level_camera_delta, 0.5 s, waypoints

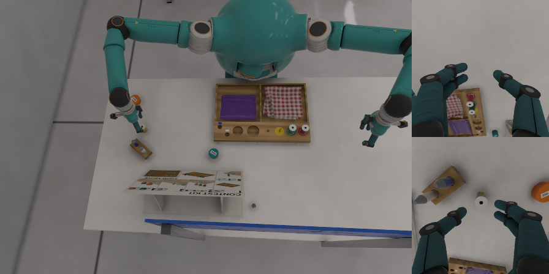R -400 1129 509, 0 100 0, -30 0 95, 50, tips 0 -34 145, 12 33 146, -12 33 147. L 505 1051 391, 1 100 -1, -22 0 -98, 46, tips 0 32 145, 12 -31 147, -12 -31 147. Base. Camera 1216, -9 93 36, 100 9 0

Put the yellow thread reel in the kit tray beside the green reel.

R501552500500500500501i500501500m500500500 L500500500500500500499t500499500i500500500m500501500
